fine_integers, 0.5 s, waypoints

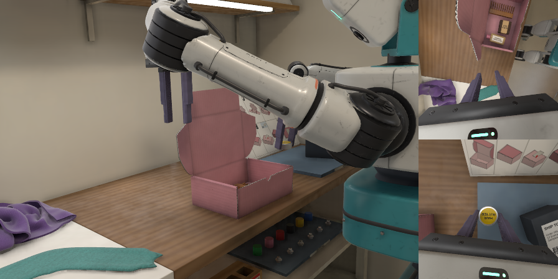R 534 -338 86, 22 -4 -98, -17 -99 0, 54. L 491 204 256, 0 0 -100, -95 -32 0, 39. Base. Camera -168 806 380, 67 -72 -20, -74 -67 -4
53362,-33843,8629,30909,-2681,3425,5424,49103,20381,25568,-25463,18342,-34,3945,0,0,0

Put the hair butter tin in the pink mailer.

48865,-19686,11942,31161,-1130,3452,4887,49109,20397,25560,-25459,18341,-43,3945,12,0,0
